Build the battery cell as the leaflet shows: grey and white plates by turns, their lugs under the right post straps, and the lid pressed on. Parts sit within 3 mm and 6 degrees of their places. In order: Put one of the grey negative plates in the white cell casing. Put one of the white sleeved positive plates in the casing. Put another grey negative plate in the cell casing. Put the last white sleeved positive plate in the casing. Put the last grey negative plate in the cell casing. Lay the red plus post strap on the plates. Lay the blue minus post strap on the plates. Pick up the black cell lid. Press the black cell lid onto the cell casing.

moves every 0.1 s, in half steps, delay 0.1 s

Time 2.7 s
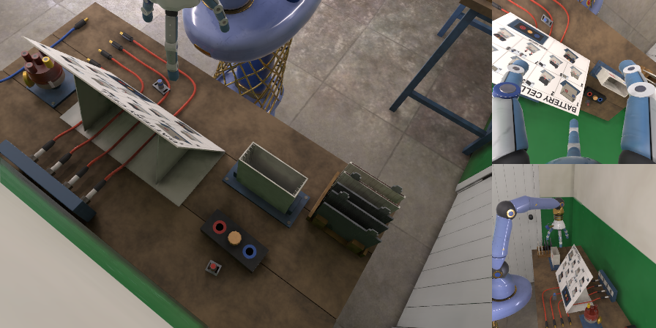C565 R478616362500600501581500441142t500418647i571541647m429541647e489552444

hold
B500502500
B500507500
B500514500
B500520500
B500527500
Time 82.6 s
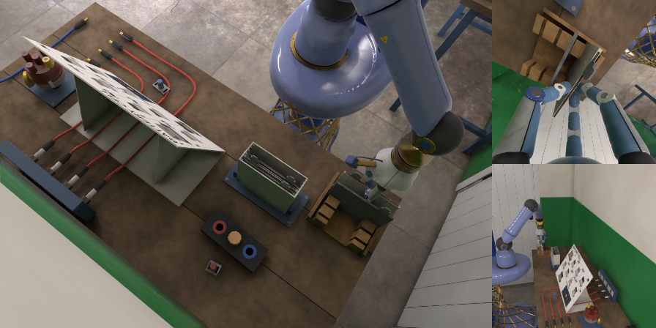C565 R584675315499600500558500581005t500487647i506504647m491505646e540568369

Rt500523487i477484480m524485481
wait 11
Ri479484482
hold
R500496500
hold
hold
hold
R500494500
R500490500
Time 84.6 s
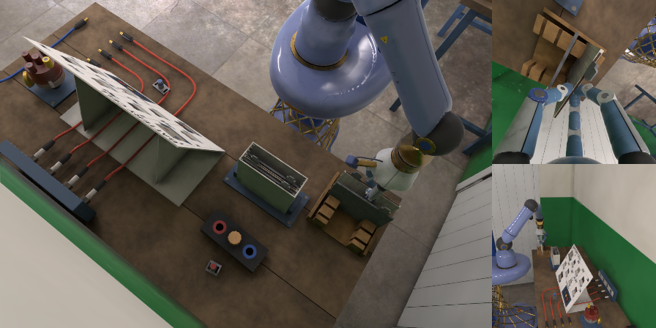C565 R584675315499600500558500581000t500490646i505505646m494505645e540568369

R500484500
R500480502
R498474502
R498468500
R498462502
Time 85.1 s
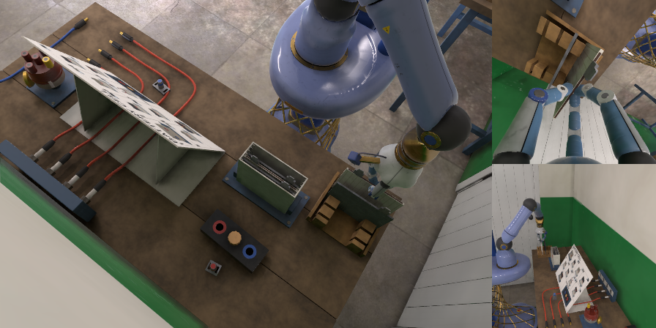C565 R583670315499600500558500581000t500490646i505505646m494505645e540567371

R500456502
R500448502t500522486i480485483e496490519
R500440500
R498434500
R500430500
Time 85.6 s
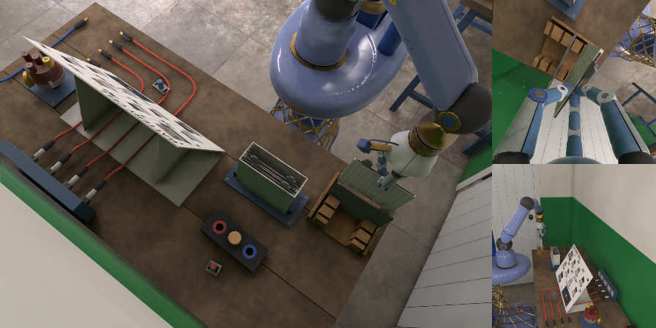C565 R583657316499600500558501581000t500490646i505505646m494505645e539563377

R500430500
R500432500i477485481
R500440500t500523486
R498450500
R490468502
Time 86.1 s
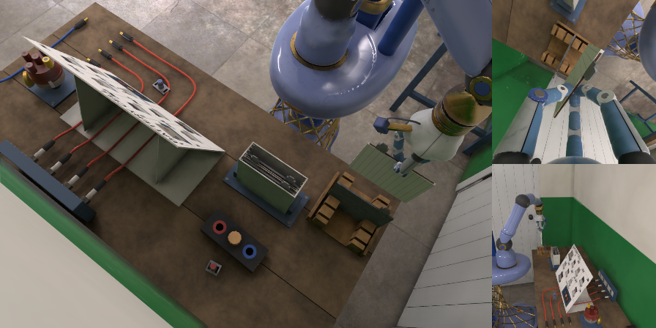C565 R583639316499600500558501581000t500490646i505505646m494505645e542559383

R482484503
R471490506
R459488510
R449490512
R441496511
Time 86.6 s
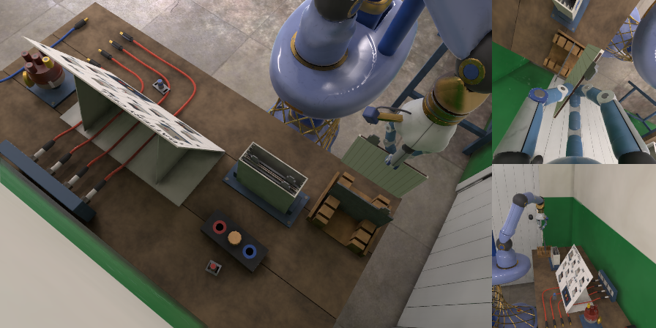C565 R576635317499600500558500581000t500490646i504505646m494505645e541557389

R437500512
R436500515
R435500513
R435500513
R435500513
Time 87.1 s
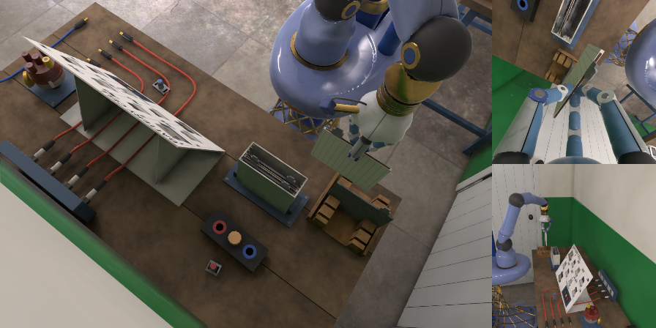C565 R559636321499600500558500581000t500490646i504505646m494505645e539555397

R435498513
R435498513
R437498512
R437498512
R439500510
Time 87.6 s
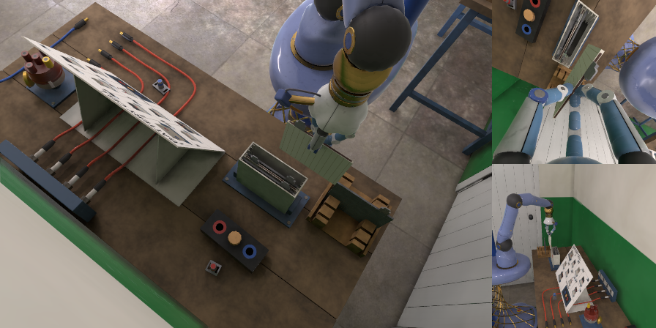C565 R542636324499600500558500581000t500490646i504505646m494505645e536555403

R445506511
R455510509
R467508508
R477506507
R489502504
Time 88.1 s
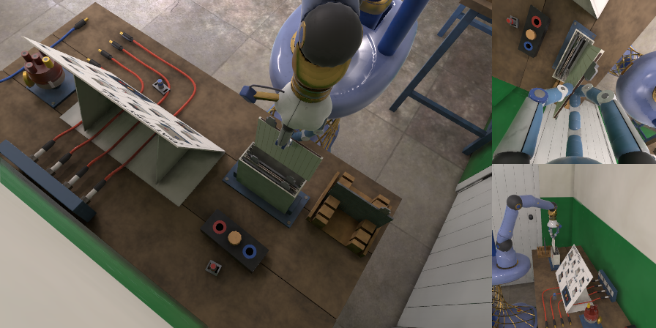C565 R530638326499600500558500581000t500490646i504505646m494505645e531556405

hold
hold
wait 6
R498500500
R498502500498498502500
R498504500
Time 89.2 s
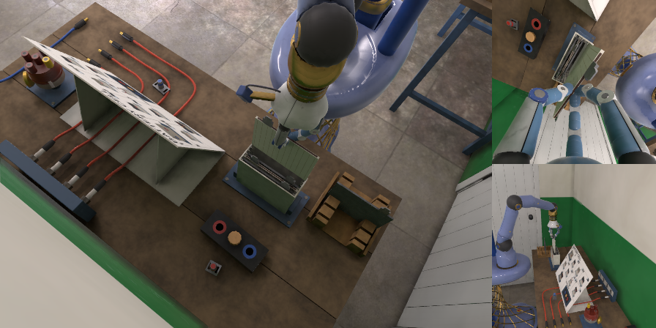C565 R529638327499600500558500581000t500490646i504505646m494505645e531556405

R498504500498498502500
R498506500498498502500
R498506500
R500508502
R500510500
